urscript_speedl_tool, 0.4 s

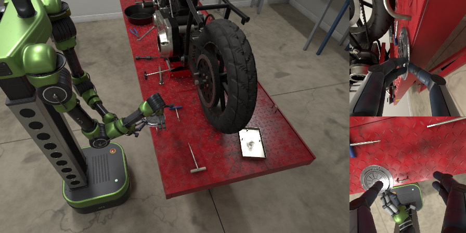R -52 1043 868, 14 99 0, 15 -2 -99, 105, tips 0 -62 145, 12 60 147, -12 60 146. L -168 1183 961, 74 26 62, -20 97 -16, 0, tips 0 6 144, 12 -12 147, -12 -9 146. Base. Camera 1906, 2 76 65, 100 -2 0

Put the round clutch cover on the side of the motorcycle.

speedl(in_tool([0.000, 0.000, 0.000, 0.00, 0.00, 0.00]), a=5) # right
rq_move(42) # right
set_thumb([0.000, 0.000, 0.000]) # right
set_index([0.000, 0.000, 0.000]) # right
set_middle([0.000, 0.000, 0.000]) # right
speedl(in_tool([0.002, -0.096, -0.079, -0.47, 0.01, -0.01]), a=5) # left
rq_move(255) # left
set_thumb([0.000, 0.000, 0.000]) # left
set_index([0.000, 0.000, 0.000]) # left
set_middle([0.000, 0.000, 0.000]) # left
set_base([0.000, 0.000, 0.000])
